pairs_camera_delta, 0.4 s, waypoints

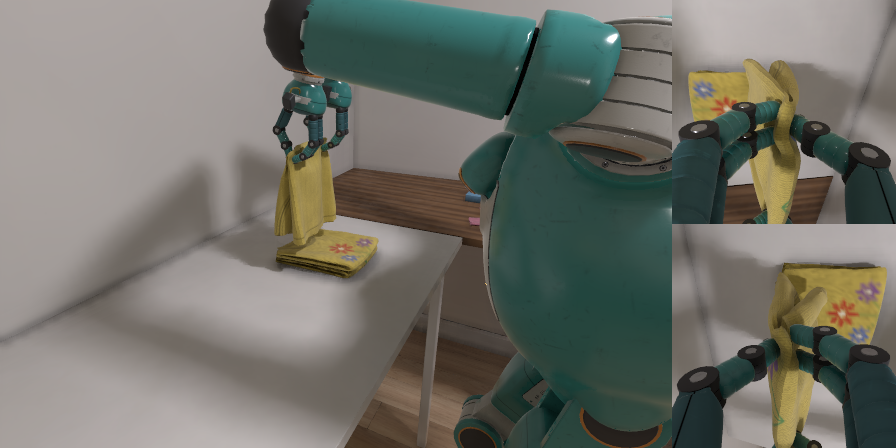R -32 -190 947, -22 87 44, 90 36 -26, 4, tips 0 -10 143, 12 11 145, -12 12 145. L -86 -144 832, -22 87 44, -90 -36 26, 3, tips 0 10 143, 12 -10 145, -12 -9 145. Base. Camera 1229, -1 -93 -37

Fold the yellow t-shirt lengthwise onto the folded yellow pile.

R: position x=-1 y=+0 z=+0 rotation rx=+0.1 ry=+0.1 rz=+0.0 grip=-4 thumb thumb_x=+0 thumb_y=+17 thumb_z=-9 index index_x=+0 index_y=-14 index_z=-6 middle middle_x=+0 middle_y=-15 middle_z=-6 | L: position x=-1 y=+0 z=-1 rotation rx=+0.1 ry=+0.1 rz=+0.0 grip=-3 thumb thumb_x=+0 thumb_y=-17 thumb_z=-8 index index_x=+0 index_y=+13 index_z=-6 middle middle_x=+0 middle_y=+13 middle_z=-6 | base forward=-2 left=-16 turn_left=-1.3
